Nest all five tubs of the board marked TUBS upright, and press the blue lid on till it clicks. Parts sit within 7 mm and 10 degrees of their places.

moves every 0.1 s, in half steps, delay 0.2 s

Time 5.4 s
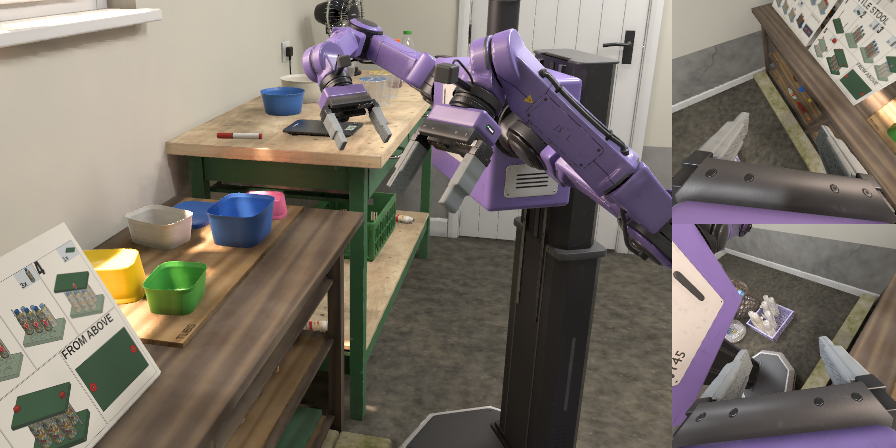C520 R512590606536564432411502454094e515552721 L520578478447575462445504583094e614593484

B501501415
B501501416
B501501418
B501501420
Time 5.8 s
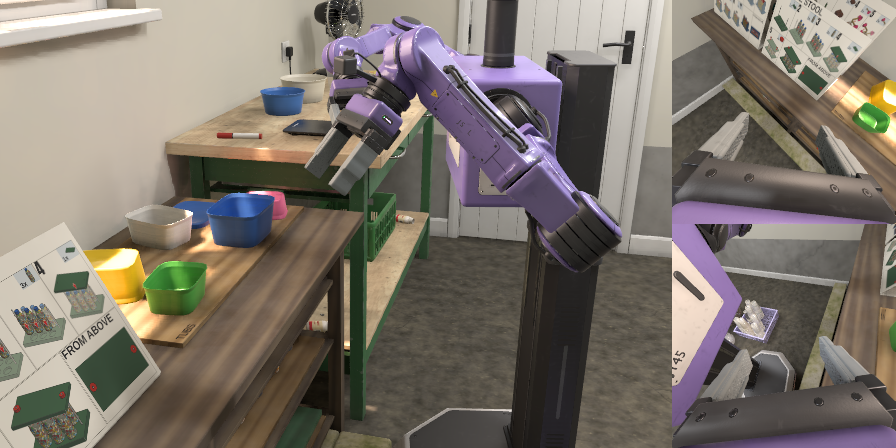C520 R513590626518564425402502478094e544553736 L489578500439575476468504595094e581593483

B501501424
B501501428
B501501433
B501501439
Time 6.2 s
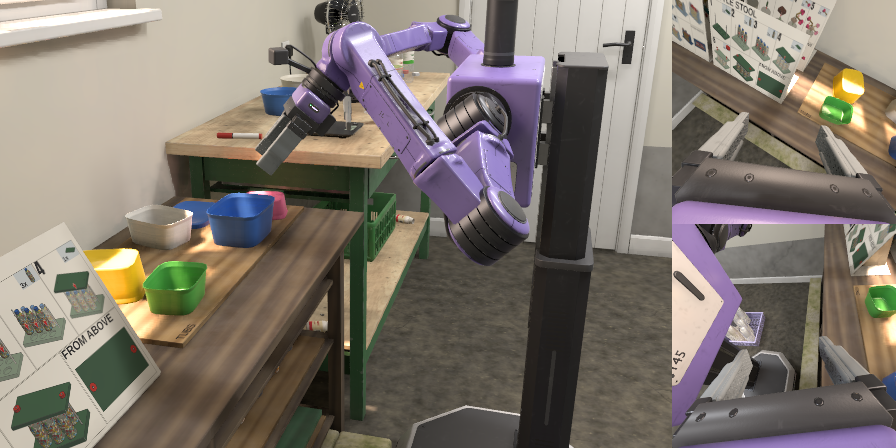C520 R518590643500564423400502501094e575553744 L466578527435575491490504599094e551593489

B501501445
L501500499 B501501451
L500500497 B500501458
R499500499 B500501466
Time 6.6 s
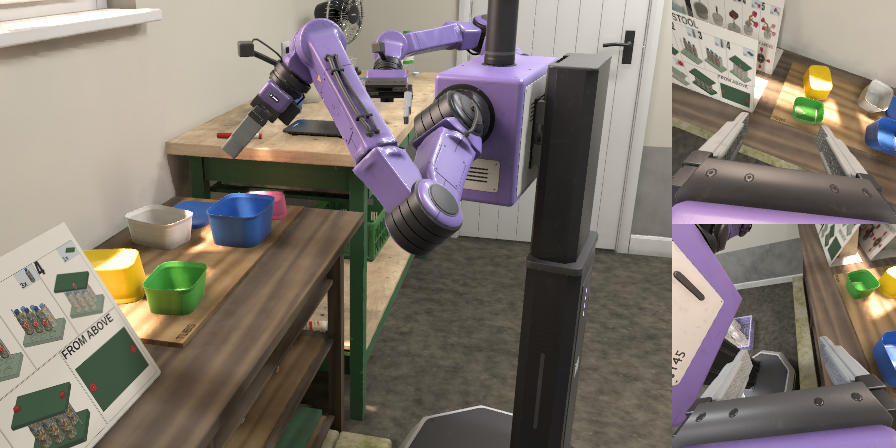C520 R525590656487564424402502519094e599553745 L452578550434575502508504600094e529593498

B501501474
L501500499 B501501481
R499500499 B501501488
L501500499
